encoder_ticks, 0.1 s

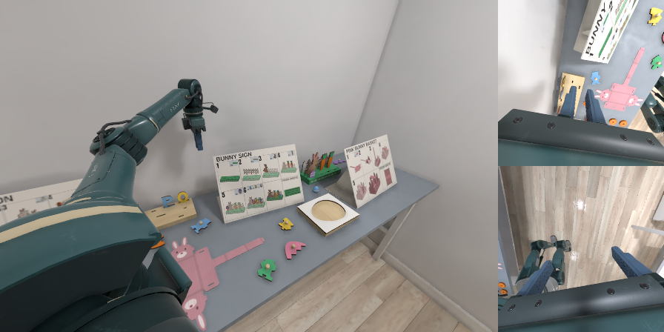R joints 26 127 -5 117 131 -95 19, 274 -394 418, 0 0 -100, 0 -100 0, 110. L joints 97 71 -72 56 -102 111 -38, 429 618 329, 0 0 -100, -36 -93 0, 18. Torso joints 438. Base. Head 41 30. Camera 97 60 591, 65 57 -50, 66 -75 0
2340,3491,1996,3385,3537,970,2266,110,3148,2859,1227,2686,886,3312,1613,18,438,0,0,2048,2518,2388

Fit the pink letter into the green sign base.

2336,3491,1997,3383,3536,971,2265,110,3148,2857,1226,2683,885,3312,1612,18,438,-47,22,2048,2517,2387
